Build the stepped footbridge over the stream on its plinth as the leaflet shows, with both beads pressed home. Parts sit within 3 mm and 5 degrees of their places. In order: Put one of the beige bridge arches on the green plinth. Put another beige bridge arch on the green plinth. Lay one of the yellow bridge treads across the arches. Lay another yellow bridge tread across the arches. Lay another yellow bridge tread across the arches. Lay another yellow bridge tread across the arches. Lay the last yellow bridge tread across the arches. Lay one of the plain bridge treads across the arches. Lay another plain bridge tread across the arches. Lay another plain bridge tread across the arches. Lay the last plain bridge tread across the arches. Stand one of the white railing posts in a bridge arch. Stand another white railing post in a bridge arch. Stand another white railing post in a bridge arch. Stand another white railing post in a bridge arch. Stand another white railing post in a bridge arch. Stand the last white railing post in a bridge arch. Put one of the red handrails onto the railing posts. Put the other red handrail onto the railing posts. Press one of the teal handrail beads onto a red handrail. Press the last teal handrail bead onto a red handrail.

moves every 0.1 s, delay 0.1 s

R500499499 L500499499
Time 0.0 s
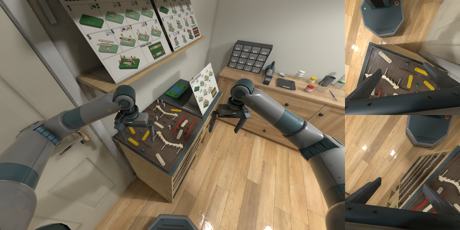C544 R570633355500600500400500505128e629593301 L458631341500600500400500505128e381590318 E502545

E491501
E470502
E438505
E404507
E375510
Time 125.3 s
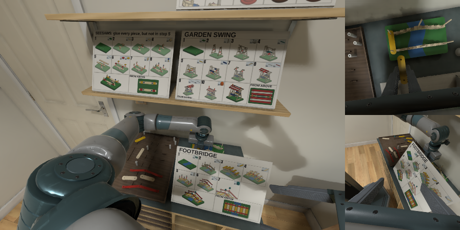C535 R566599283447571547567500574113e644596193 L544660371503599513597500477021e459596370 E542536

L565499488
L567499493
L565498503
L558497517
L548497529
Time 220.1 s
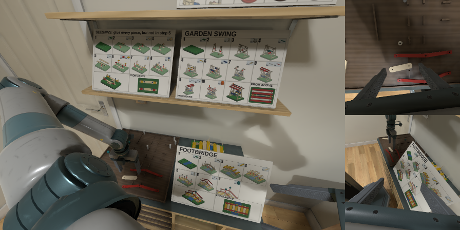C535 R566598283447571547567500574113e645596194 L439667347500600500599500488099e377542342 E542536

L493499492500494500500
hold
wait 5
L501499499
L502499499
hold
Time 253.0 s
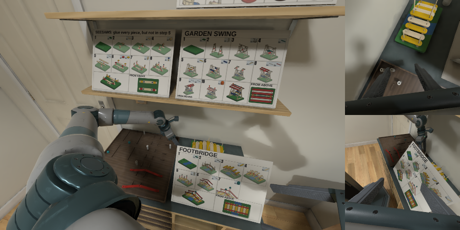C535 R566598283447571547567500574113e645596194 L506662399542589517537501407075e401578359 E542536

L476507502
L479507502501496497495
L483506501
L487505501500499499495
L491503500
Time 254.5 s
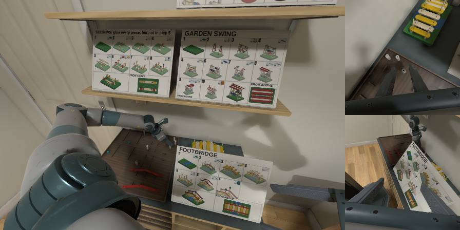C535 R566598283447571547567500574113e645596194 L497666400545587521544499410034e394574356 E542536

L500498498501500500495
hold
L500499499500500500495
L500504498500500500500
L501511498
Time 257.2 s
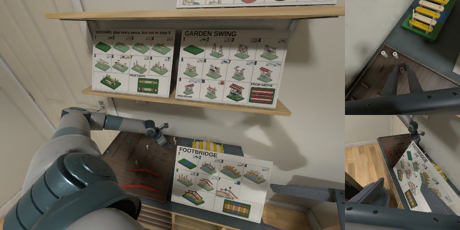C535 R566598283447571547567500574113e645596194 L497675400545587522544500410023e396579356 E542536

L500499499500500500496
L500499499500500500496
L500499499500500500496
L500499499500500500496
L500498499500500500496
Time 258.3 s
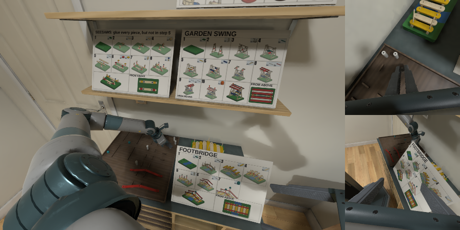C535 R566598283447571547567500574113e645596194 L497675400545587522544500410012e396579356 E542536

hold
L500489498
L501479498
L507466498
L515459498
L532459498e514500511
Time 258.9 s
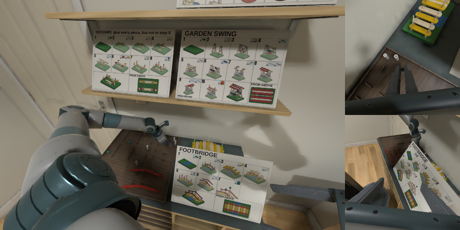C535 R566598283447571547567500574113e645596194 L498668400545587522544500410012e395577356 E542536

L547463498
L558468497500501500500
L560470497
L561475495
L562480493
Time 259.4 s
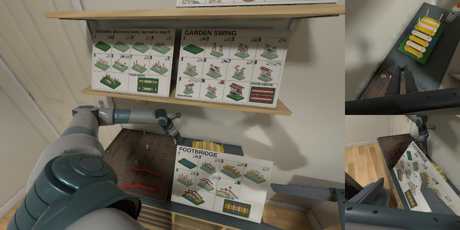C535 R566597283447571547567500574113e645595194 L517654399545587522544500410012e404580361 E542536

L565486491
L567490490
L568493488
L567494486
L566495486
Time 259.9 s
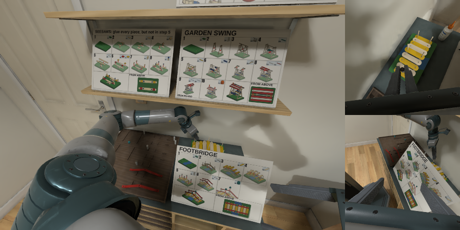C535 R566597283447571547567500574113e645595194 L544650395545587521544500410012e427591367 E542536

L565497486e567514506
L566498489
L565499491
L559502495
L551503500
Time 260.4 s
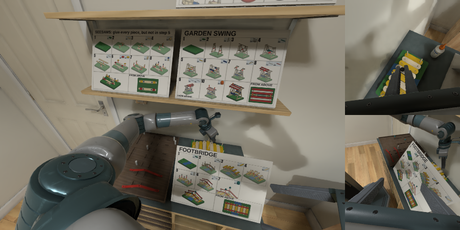C535 R566598283447571547567500574113e644595194 L572650391545587521544500410012e457598369 E542536

L539504503
L530504505
L521504504
L516503504
L512503503
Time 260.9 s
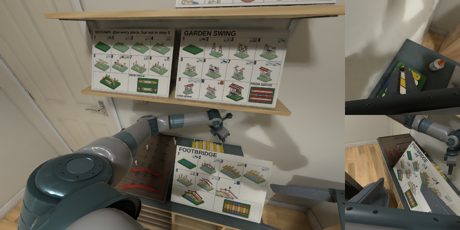C535 R566597282447571547567500574113e644595194 L585652392545587521544500410012e470599368 E542536

L508503503
hold
L502500501
hold
hold
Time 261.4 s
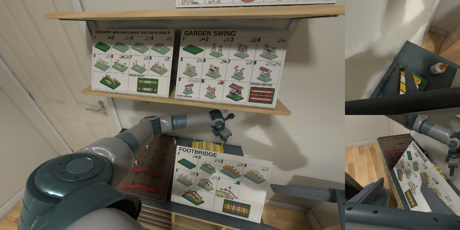C535 R566597282447571547567500574113e644595194 L587653393545587522544500410012e473599367 E542536

hold
hold
hold
L498499500
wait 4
L499501499
L499502499
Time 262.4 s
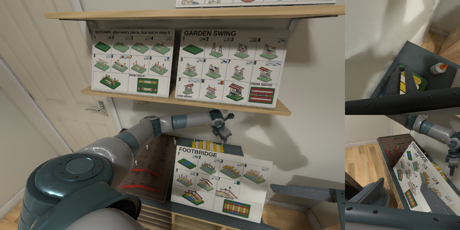C535 R566597282447571547567500574113e644595194 L587653394545587522544500410012e472599367 E542536

L499503499
L499502499
L499502499
L499502499
L499502499
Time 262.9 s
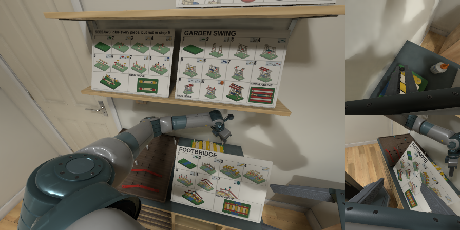C535 R566597282447571547567500574113e644595194 L587654393545587522544500410012e472600367 E542536

hold
L499501499
L499502499
hold
hold
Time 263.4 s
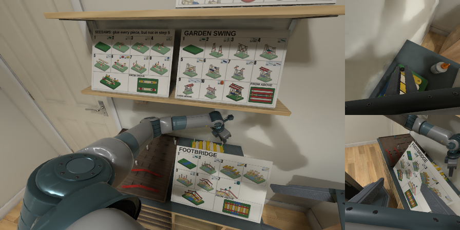C535 R566597282447571547567500574113e644595194 L587655393545587522544500410012e472600367 E542536

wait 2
L500500499
L500502499
L500504499
L500506500
L500508499
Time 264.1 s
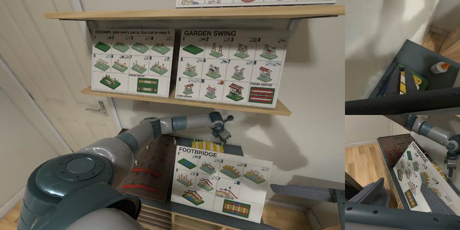C535 R566597282447571547567500574113e644595194 L587656393545587522544500410012e473601367 E542536

L500510499
L499512499
L499512499
L499512499
L500511499
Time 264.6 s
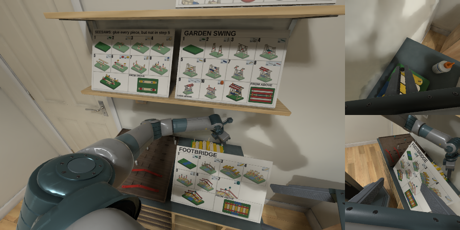C535 R566597282447571547567500574113e644595194 L587661393545587522544500410012e473603365 E542536

L499510499
L499508499
L498506499
hold
L499501499
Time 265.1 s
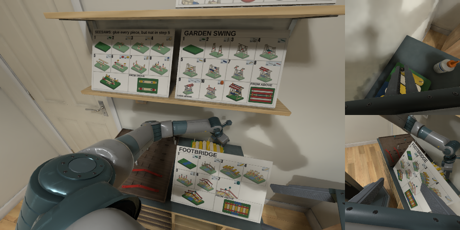C535 R566597282447571547567500574113e644595194 L587665393545587522544500410012e473605365 E542536

hold
hold
hold
L499499500500500500513
hold
hold
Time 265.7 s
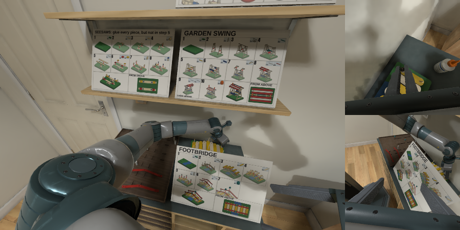C535 R566597282447571547567500574113e644595194 L587666393545587522544500410014e473605364 E542536

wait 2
L499499499
L500494499
L500485499
L496473497
L487463494
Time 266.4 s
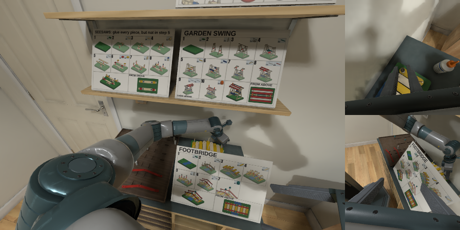C535 R566597282447571547567500574113e644595194 L587662393545587522544500410025e473603365 E542536

L478461491
L472465491
L475475492
L483486495
L492494497
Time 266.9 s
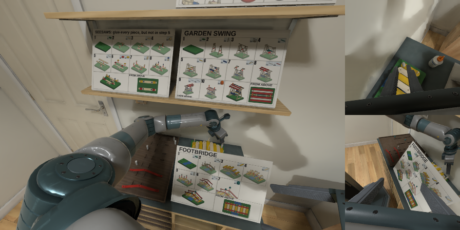C535 R566597282447571547567500574113e645595194 L579650391545586522544500410025e464599369 E542536

hold
hold
hold
L490498499
L480497500
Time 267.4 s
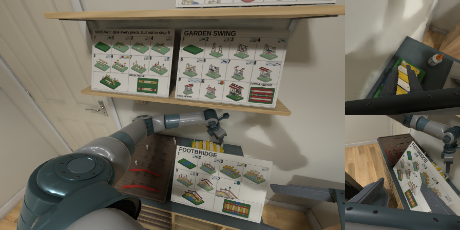C535 R566597282447571547567500574113e644595194 L578650390545587522544500410025e463599369 E542536

L465497502
L453497505
L443498507
L437500509
L434504512500502501500
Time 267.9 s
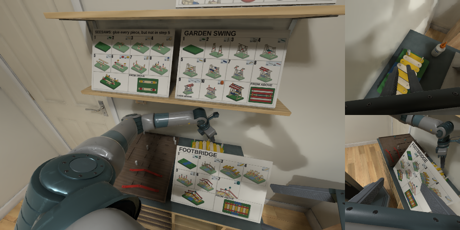C535 R566597282447571547567500574113e644595194 L563649392545586522544500410025e450597369 E542536

L434509514500505501500e438481495
L435513517500508500500
L436516519500511500500
L437518520499512500500
L438518520500512500500
